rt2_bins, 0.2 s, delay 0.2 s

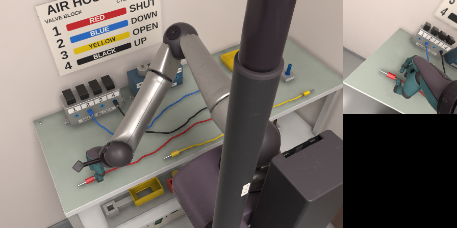R 392 327 26, -2 24 -97, 100 5 -1, 10, tips 17 29 107, 18 65 108, 6 43 74, -10 41 66, -21 39 60. Base. Camera -266 365 964, 60 -30 -74, -47 -88 -3

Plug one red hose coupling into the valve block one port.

0 128 128 125 128 128 128 228 128 128 128 128 128 128 128 128 128 128 128 128 128 128 128 128 128 128
